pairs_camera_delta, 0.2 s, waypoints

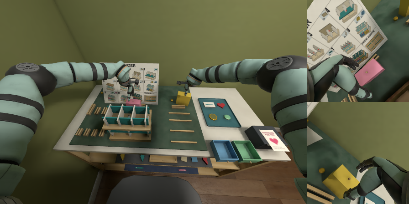R 225 -79 707, 0 68 74, 25 -71 66, 65, tips 12 1 105, 18 78 106, 3 78 105. L -145 -32 654, -3 90 43, -4 43 -90, 70, tips 12 2 104, 18 -81 105, 3 -80 105. Base. Camera 1414, 0 -68 -74

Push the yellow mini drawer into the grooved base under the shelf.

R: position x=+0 y=+2 z=+10 rotation rx=-0.1 ry=+0.3 rz=+0.4 grip=+1 thumb thumb_x=+0 thumb_y=+0 thumb_z=+0 index index_x=+0 index_y=-1 index_z=+0 middle middle_x=+0 middle_y=+0 middle_z=+0 | L: position x=+7 y=+5 z=+26 rotation rx=-0.6 ry=+2.4 rz=+1.9 grip=+1 thumb thumb_x=+0 thumb_y=+0 thumb_z=+0 index index_x=+0 index_y=+0 index_z=+0 middle middle_x=+0 middle_y=+0 middle_z=+0 | base forward=+0 left=+0 turn_left=+0.0
